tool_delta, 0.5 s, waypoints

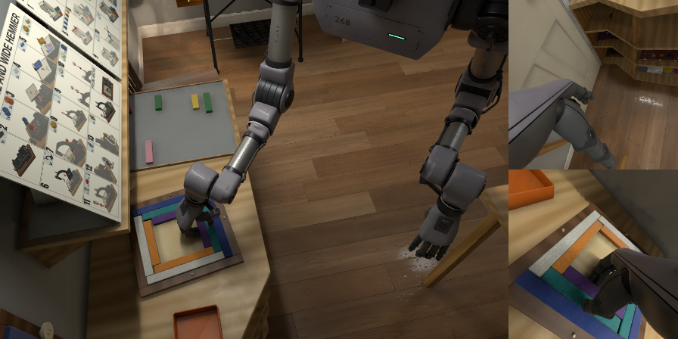R -179 1046 514, 32 94 13, -86 35 -37, 34, tips 15 23 124, 23 73 126, 5 72 125, -11 40 66, -27 38 59. L 433 966 458, 18 92 34, 44 -38 81, 96, tips 15 12 123, 26 -105 124, 5 -106 125, -16 -106 122, -40 -102 103. Base. Camera 1881, -2 82 57, 100 3 0

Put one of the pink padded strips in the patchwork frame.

R499508485500500500498t500500500i500497500m500498500r500500500l500500500 L499501500 B500500500
